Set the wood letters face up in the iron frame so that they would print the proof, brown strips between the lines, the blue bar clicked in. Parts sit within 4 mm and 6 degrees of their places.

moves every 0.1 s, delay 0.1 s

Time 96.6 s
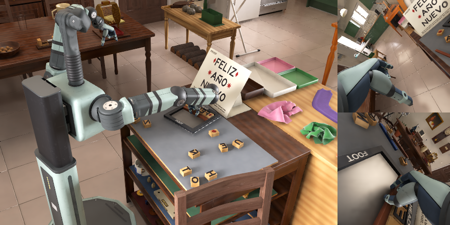C533 R530767651500600500430499571011t513522605i512557605m506536562r492534555e502704588 L415693716500600500429500430060t513511603i513412604m505463562r492466555e382633634

R503499504
hold
hold
hold
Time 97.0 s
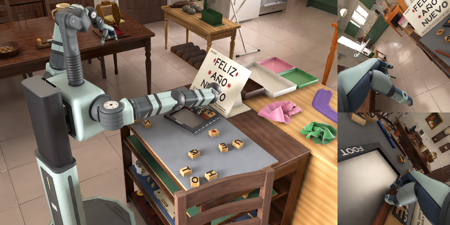C533 R532767653499600500430499571011t513523605i513556605m506536562r492534555e501709589 L415693716500600500429500430060t513511603i513412604m505463562r492466555e382633634

R497499497
R495497496
R495487496t499500500
R496476497t500498500i500502500
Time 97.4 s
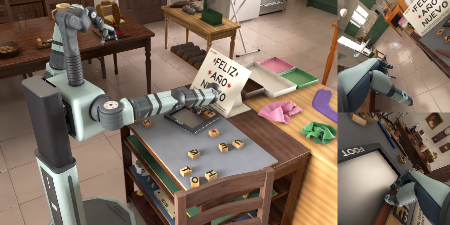C533 R531767653500600500430500571011t513523605i513556605m506536562r492534555e501708589 L415693716500600500429500430060t513511603i513412604m505463562r492466555e382633634

R498474496500502500500
R500478494500506500500i500501500
R502480490500512500500t500497500i500502500
R504482486500517500500t500498500i500501500
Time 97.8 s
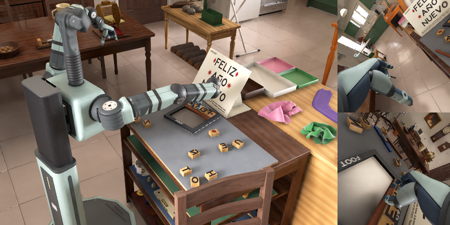C533 R531758652500600500433500574014t513521605i513558605m506537562r492534555e502698587 L415693716500600500429500430060t513511603i513412604m505463562r492466555e382633634

R507487480500524500500t500496500i500504500
R509494476500530500500t500499500i500501500
R512497474500534500500t500496500i500504500
R513499473500536500500t500499500i500501500
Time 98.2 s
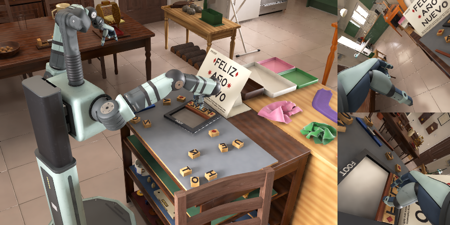C533 R535753644500600500461500592018t513518605i513561605m506537562r492534555e499678583 L415693716500600500429500430060t513511603i513412604m505463562r492466555e382633634

R513499473500537500500t500496500i500504500
R513499472500537500500t500499500i500501500
R513500472500537500500t500496500i500504500
R513501472500537500500t500499500i500501500
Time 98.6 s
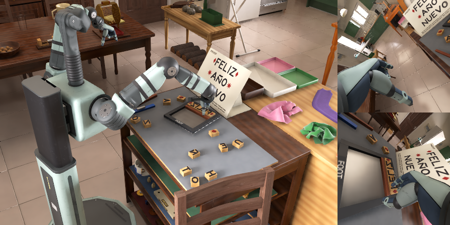C533 R541752633500600501514499599022t512515605i513564605m506537562r492534555e492663580 L415693716500600500429500430060t513511603i513412604m505463562r492466555e382633634

R513500473500536500500t500496500i500504500
R514499473499536500500t500499500i500501500e486489506
R513500474499535500500t500496500i500504500e487492509
R512501477500532500500t500499500i500501500e490496510
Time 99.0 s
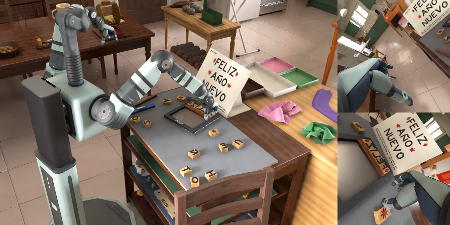C533 R547753621500600501563500577027t512512605i513567605m506537562r492534555e486657579 L415693716500600500429500430060t513511603i513412604m505463562r492466555e382634634

R510504481500527500500t500495500i500504500e494500509
R508507485500522500500t500494500i500505500
R504509490500515500500
R501510494499509499500
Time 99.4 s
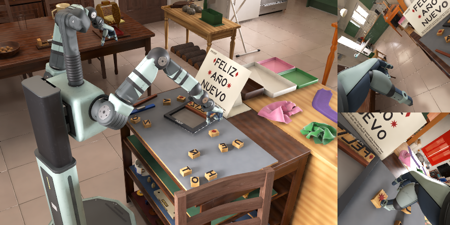C533 R551754613500600501587500549031t512509605i513570605m506537562r492534555e484656583 L415693716500600500429500430060t513511603i513412604m505463562r492466555e382634634

R499511497499504500500
R498511499500501500500
R499508499
hold
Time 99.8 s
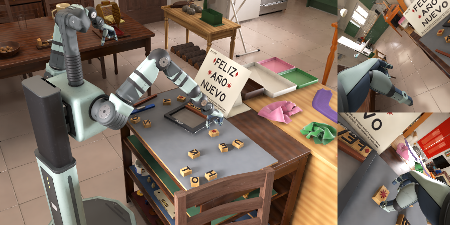C533 R552759611500600500592500538037t512505605i513573605m506537562r492534555e485658585 L415693716500600500429500430060t513511603i513412604m505463562r492466555e382634634

hold
hold
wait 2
R500499500
hold
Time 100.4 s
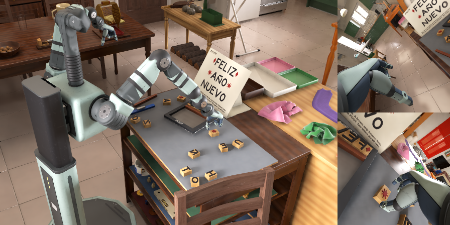C533 R552760611500600501592500538037t512505605i513573605m506537562r492534555e485659585 L415693716500600500429500430060t513511603i513412604m505463562r492466555e382634634

hold
hold
R500508498500501500500
R501517498499501500500
R501518499
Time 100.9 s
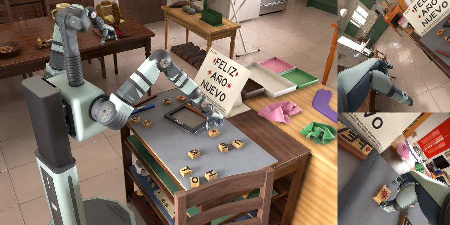C533 R552761611500600501593500538037t512505605i513573605m506537562r492534555e486660585 L415693716500600500429500430060t513511603i513412604m505463562r492466555e382634634

R501514499
R500507499
hold
hold
